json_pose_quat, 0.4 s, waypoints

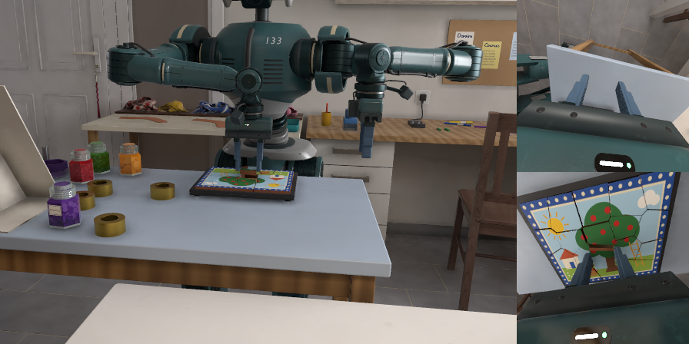R 302 54 53, 0 0 -100, 22 -98 0, 40. L 282 331 112, 0 0 -100, 98 18 0, 50. Base. Camera 1349 395 343, -92 -28 -27, -29 96 2
{"right": {"position": [0.302, 0.054, 0.053], "rotation": [0.001, 0.994, 0.111, -0.002], "gripper": 0.040}, "left": {"position": [0.282, 0.331, 0.112], "rotation": [0.000, 0.640, 0.768, 0.001], "gripper": 0.050}, "base": [0.000, 0.000, 0.000]}

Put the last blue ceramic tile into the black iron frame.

{"right": {"position": [0.303, 0.055, 0.050], "rotation": [-0.002, 0.994, 0.106, -0.002], "gripper": 0.035}}
